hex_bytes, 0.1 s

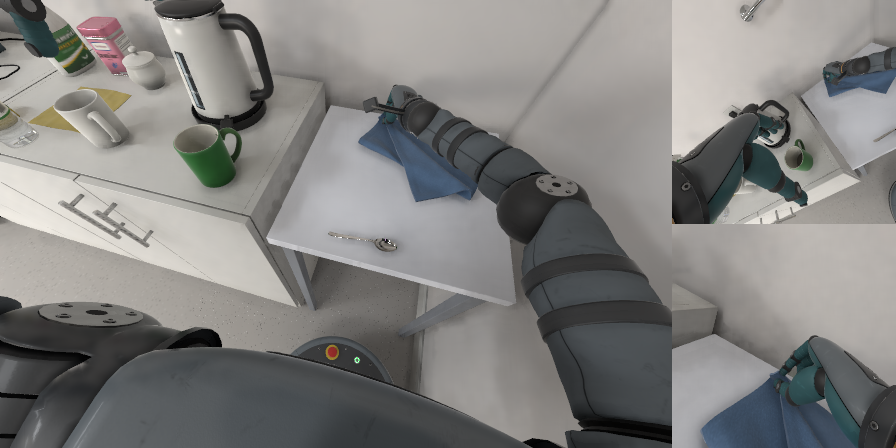R 134 402 577, -17 87 46, 16 -44 88, 0, tips 16 38 123, 16 56 124, 7 45 63, -10 43 56, -22 42 51. L -193 76 255, 0 100 0, -27 0 -96, 96, tips 15 12 123, 21 -106 124, 4 -106 125, -13 -107 122, -28 -104 102. Camera 433, 0 86 52, 100 0 0

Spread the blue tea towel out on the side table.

7FA81680E800800800FFF7FD81C7F57FC7E27F1800800800800800800800800800800800800800800800000800800800800800800800800800800800800800800800
